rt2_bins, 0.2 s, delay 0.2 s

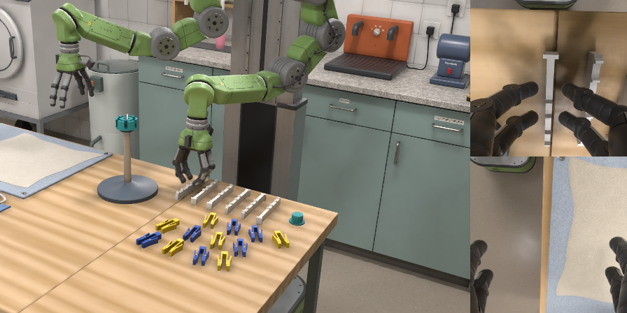R 346 -473 164, 0 0 -100, 100 7 0, 126, tips 18 -74 147, 18 74 147, -18 74 147, -18 -74 147. L 423 31 36, 9 0 -100, 0 100 0, 24, tips 19 21 146, 18 -19 147, -18 -19 147, -18 20 147. Base. Camera 1740 828 741, -83 -42 -38, -47 88 5

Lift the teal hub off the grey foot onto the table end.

0 128 128 128 128 128 128 0 128 128 128 128 128 128 128 128 128 128 128 128 133 117 161 127 131 128 95 128 137 128 128 120 127 128 118 127 128 137 127 128 128 128
